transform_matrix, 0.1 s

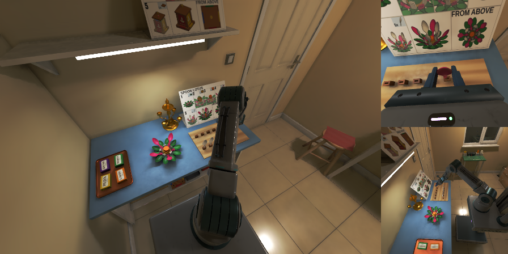R 608 -409 896, 71 1 -70, 2 -100 0, 34. Base. Camera -3 116 1629, 63 -28 -72, -41 -91 0
matrix: 0.701 0.019 0.713 0.608 0.013 -1.000 0.014 -0.409 0.713 -0.001 -0.701 0.896; gripper: 0.034
base: 0.000 0.000 0.000

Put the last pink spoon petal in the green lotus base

matrix: 0.734 -0.112 0.670 0.601 -0.085 -0.994 -0.073 -0.378 0.674 -0.004 -0.739 0.912; gripper: 0.000
